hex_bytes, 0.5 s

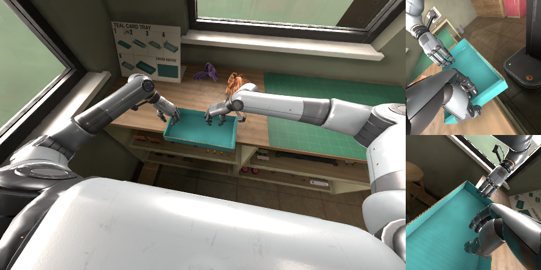R 61 559 392, 0 100 0, -98 0 21, 31, tips 17 23 124, 26 70 125, 6 71 125, -15 71 121. L -175 566 408, -12 99 2, -97 -12 19, 25, tips 16 -26 124, 25 -67 125, 6 -68 124, -14 -68 121. Base. Head 10 60. Camera 1422, 0 87 50, 100 0 0

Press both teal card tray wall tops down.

80C5BA71C7B07FF7E6AD48008008008008008008008008008008008007BC83D7208FD7F2802BD4800800800800800800800800800800800800800800800800800
